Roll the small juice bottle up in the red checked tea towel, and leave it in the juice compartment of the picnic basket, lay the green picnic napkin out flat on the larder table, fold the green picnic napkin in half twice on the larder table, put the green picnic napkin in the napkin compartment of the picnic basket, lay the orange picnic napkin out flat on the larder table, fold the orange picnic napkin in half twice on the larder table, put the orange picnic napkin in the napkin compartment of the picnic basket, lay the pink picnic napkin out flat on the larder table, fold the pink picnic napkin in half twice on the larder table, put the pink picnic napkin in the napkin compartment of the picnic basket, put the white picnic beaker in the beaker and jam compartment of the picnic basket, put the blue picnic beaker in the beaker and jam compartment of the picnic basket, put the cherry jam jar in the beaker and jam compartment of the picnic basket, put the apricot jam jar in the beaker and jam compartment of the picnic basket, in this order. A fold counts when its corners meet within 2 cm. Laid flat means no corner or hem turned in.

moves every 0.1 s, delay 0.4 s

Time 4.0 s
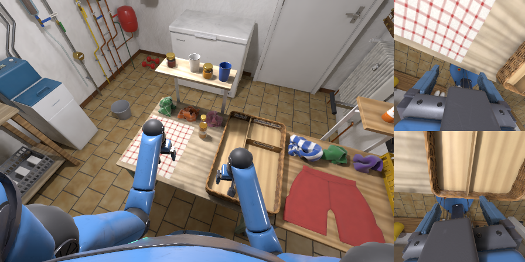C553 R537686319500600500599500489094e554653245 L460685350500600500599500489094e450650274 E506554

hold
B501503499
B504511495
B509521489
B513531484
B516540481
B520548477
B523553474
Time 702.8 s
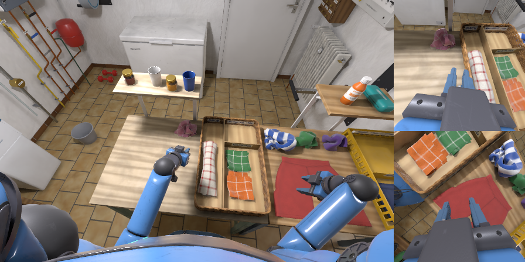C553 R609678313487593533554478581046e559652247 L487682359527567569593500463017e443652244 E506554

R479512513497485495500
R479511512498485496500
R479511513498484496500
R479512513497484496500
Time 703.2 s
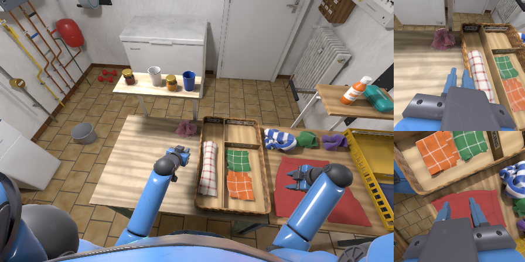C553 R599685320487596524527480594046e558652247 L487682359527567569593500463017e443652244 E506554

R480514512497484496500
R481515512497484496500
R482515512497485496500
R484516512497485496500
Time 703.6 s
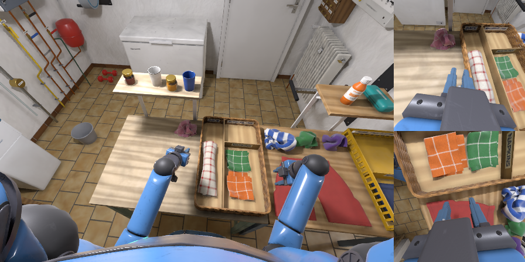C553 R589690326488598516502484599046e558652249 L487682359527567569593500463017e443652244 E506554

R485518511497485496500
R485520511497484496500
R485520511497484496500
R486520511498485495500
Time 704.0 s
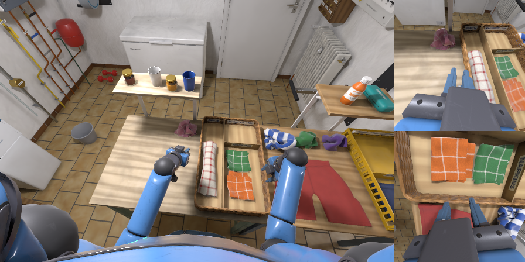C553 R581698332492599509478490597046e558652253 L487682359527567569593500463017e443652244 E506554

R488521509498487496500
R490523506498490498500
R494524505499494499500
R497525503500497499500
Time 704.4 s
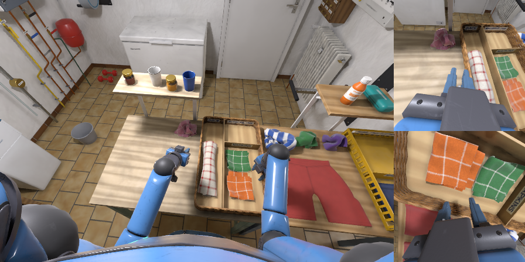C553 R575707337497600503454497589046e558651258 L487682359527567569593500463017e443652244 E506554

R498522501
R499516500
R500508500
R500503501
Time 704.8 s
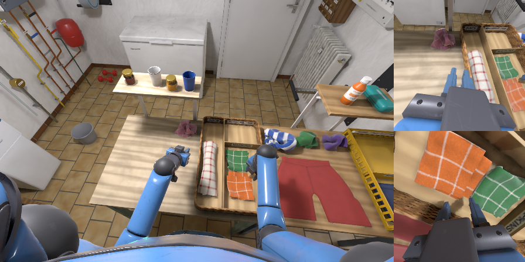C553 R572716339500600500445500584046e558651260 L487682359527567569593500463017e443652244 E506554

hold
R500500500
hold
hold
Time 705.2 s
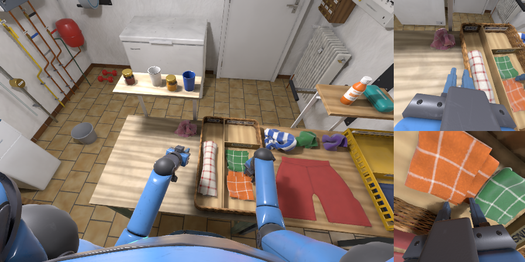C553 R572723339500600500445500583046e558651261 L487682359527567569593500463017e443652244 E506554

hold
R500500500
R500501500
R499503500
R498504500
R498504500
R499504500500499500500
R499503500
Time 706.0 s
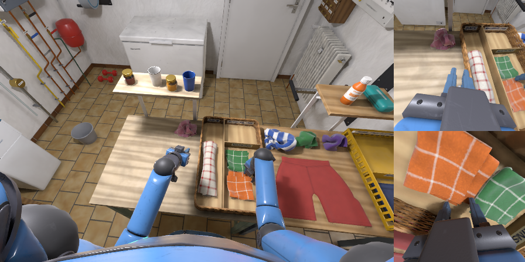C553 R572723339500600500445500583046e558651262 L487682359527567569593500463017e443652244 E506554

hold
R499501500
hold
hold
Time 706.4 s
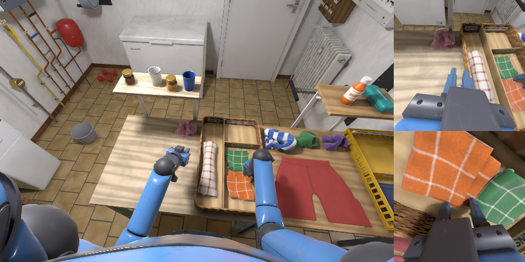C553 R571725339500600500444500583046e558650262 L487682359527567569593500463017e443652244 E506554

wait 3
R500502500
R500503500
R500503500500500500497
R500502500500500500496
R500502500500500500509 L500500501
R500502500501500500490
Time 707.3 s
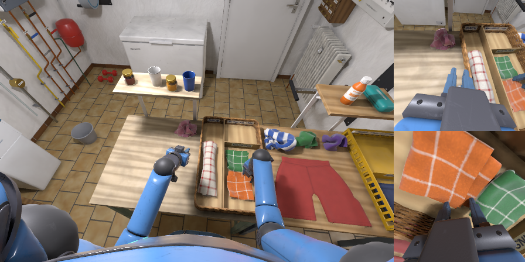C553 R571726339500600500444500583046e558650262 L487682359527567569593500463017e443652244 E506554

R500502500501500500503
hold
hold
hold
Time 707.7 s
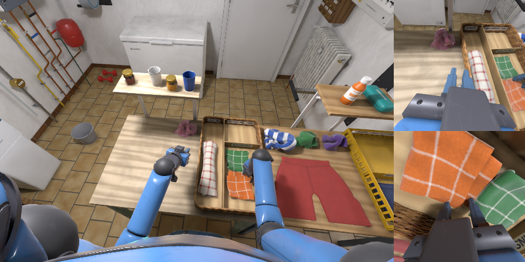C553 R571726340500600500444500583042e558650263 L487682359527567569593500463017e443652244 E506554

R500503499
hold
hold
R500503499499500499500
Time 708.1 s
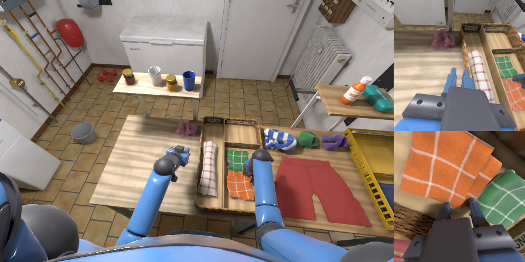C553 R571726340500600500444500583045e558650262 L487682359527567569593500463017e443652244 E506554

R500503499497500498500
R500503499497500498500
R500503499498500499500
hold
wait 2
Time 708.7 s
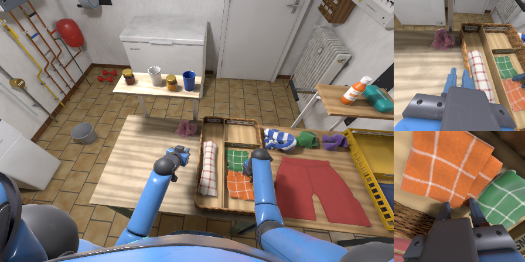C553 R571726340502600498444503583045e558650264 L487682359527567569593500463017e443652244 E506554

R500503499
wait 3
R500503499501500501500
hold
R500502499500500501500
hold
hold
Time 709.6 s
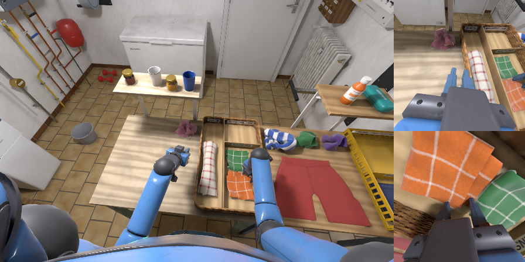C553 R571725340502600498444503583045e558650264 L487682359527567569593500463017e443652244 E506554

R500503499
hold
L500500500
hold
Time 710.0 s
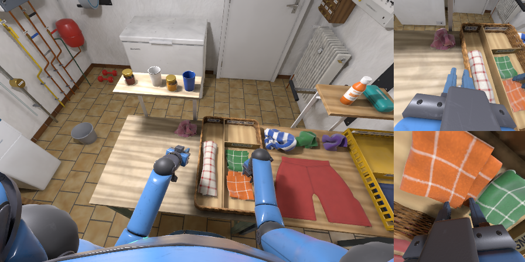C553 R571726340501600499444501583045e558650263 L487682359527567569593500463017e443652244 E506554

hold
R500503499500500500493
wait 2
R500502499499500500494
hold
R500503500
hold
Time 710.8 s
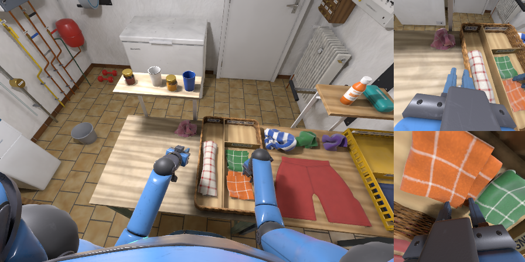C553 R571726340501600500444501583038e558650263 L487682359527567569593500463017e443652244 E506554

hold
hold
hold
hold
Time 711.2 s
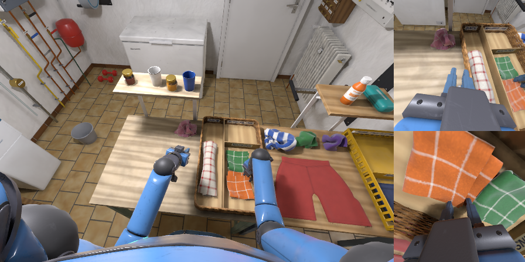C553 R571726340501600499444501583033e558650263 L487682359527567569593500463017e443652244 E506554

hold
R500503499500500500493
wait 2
R501502500500500500496
hold
R500503500
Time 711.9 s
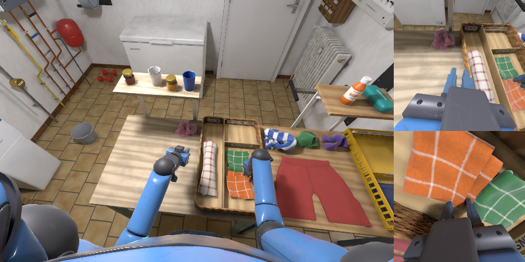C553 R571726340501600499444501583033e558650263 L487682359527567569593500463017e443652244 E506554

hold
hold
hold
hold
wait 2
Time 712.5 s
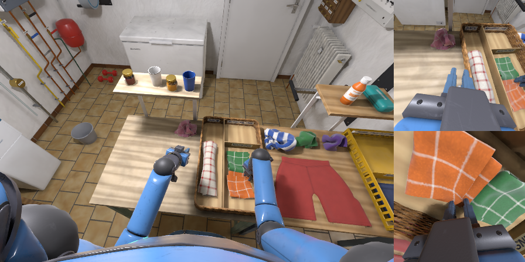C553 R571726340501600499444501583022e558650263 L487682359527567569593500463017e443652244 E506554

hold
R501502500
R500500500
R500498500
R500495499
R500492499
R499491498
R498490498
R498491498
R498492498
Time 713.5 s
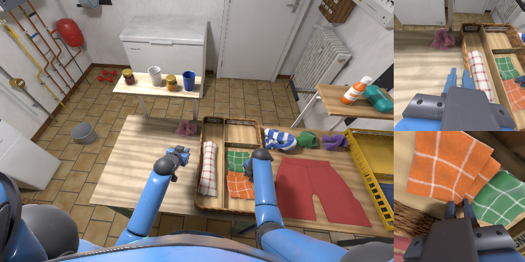C553 R570724339501600499444501583022e558650262 L487682359527567569593500463017e443652244 E506554

R498494497
R499496497
hold
R500499499
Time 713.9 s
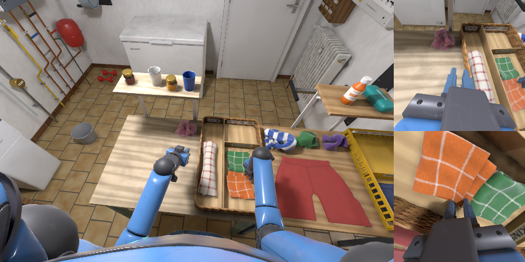C553 R570720338501600499444501583022e557651260 L487682359527567569593500463017e443652244 E506554

hold
hold
R500500501502500497517
R501501501504501495500
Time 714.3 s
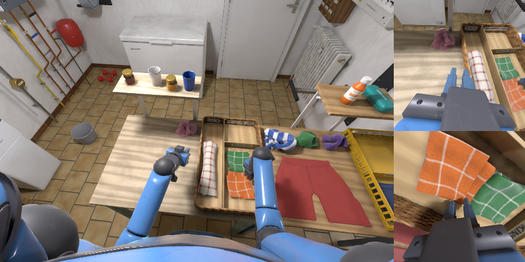C553 R569718338501600499444501583022e557651260 L487682359527567569593500463017e443652244 E506554

R501502501506502492500
R502502502508502489500
R502502502508502488500
R502501502508502488500
R502502502508502489500
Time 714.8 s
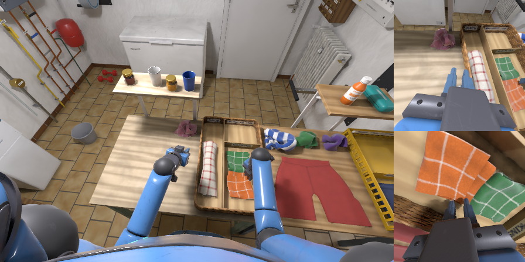C553 R570719338505600502445501583022e556651258 L487682359527567569593500463017e443652244 E506554

R502504502507502490500
R502507501505501494500
R501509500502500498500
R501508499
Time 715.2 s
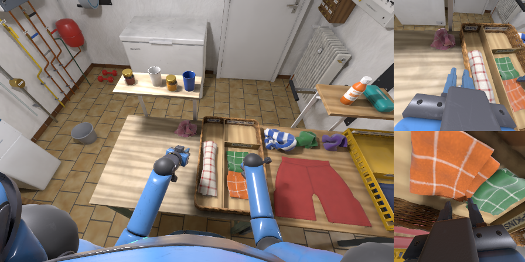C553 R571719339523597513448501585039e555652252 L487682359527567569593500463017e443652244 E506554

R500505500
hold
R499501500
hold
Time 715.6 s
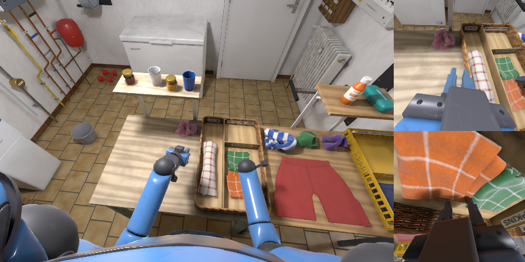C553 R571722339532593519449500586039e554652249 L487682359527567569593500463017e443652244 E506554

hold
hold
R501501500
R501504501
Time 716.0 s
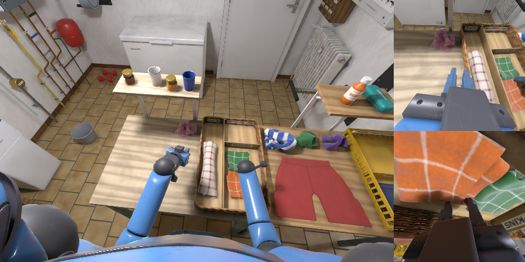C553 R571724339532593519449500586039e554652250 L487682359527567569593500463017e443652244 E506554

R501505501
R501505500
R501504500
R500503500500500500500
hold
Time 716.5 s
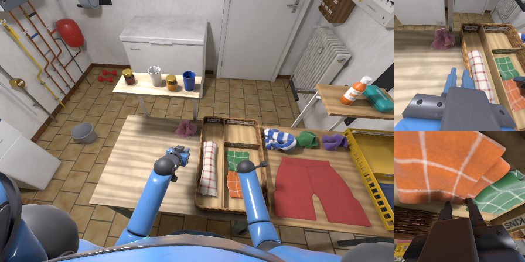C553 R572724340532593519449500586039e554652250 L487682359527567569593500463017e443652244 E506554

hold
hold
hold
hold
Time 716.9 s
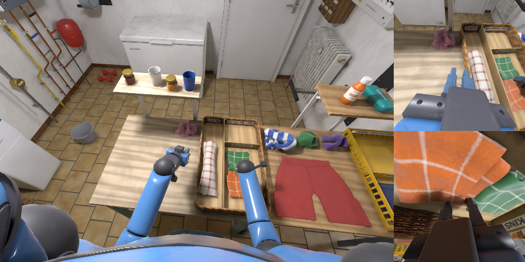C553 R571724340533593519449500586039e554652251 L487682359527567569593500463017e443652244 E506554

R501503500500501500500
R502503500500508500500
R503502500500514500500
R503503500498510500500
R501503500497503499500
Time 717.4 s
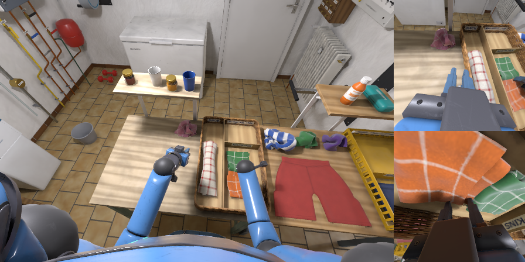C553 R572724340533593519449500586039e554652251 L487682359527567569593500463017e443652244 E506554

R500502500498500499500
hold
R500503499499500500500
hold
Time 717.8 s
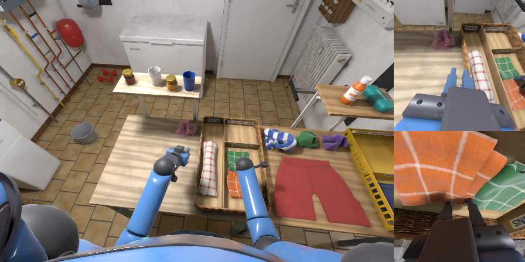C553 R572724340536593512462502592039e554652255 L487682359527567569593500463017e443652244 E506554

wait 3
R501503499500500500500
R501503499502500501500
hold
hold
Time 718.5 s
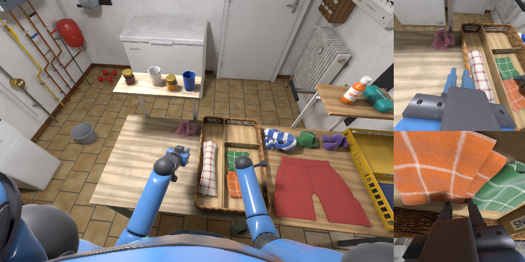C553 R572724340536592512462503592039e554652255 L487682359527567569593500463017e443652244 E506554

R500503499500500500500
hold
hold
hold
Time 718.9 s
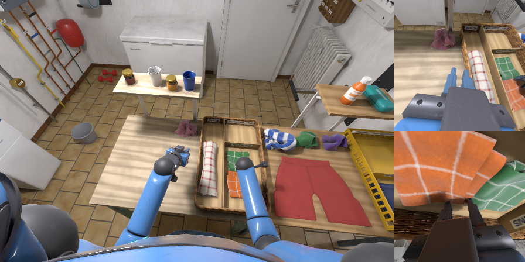C553 R572724340536592514462501592039e554652254 L487682359527567569593500463017e443652244 E506554

R500503500500500500493
hold
hold
R501503499500500501504
hold
R500503500500500500493
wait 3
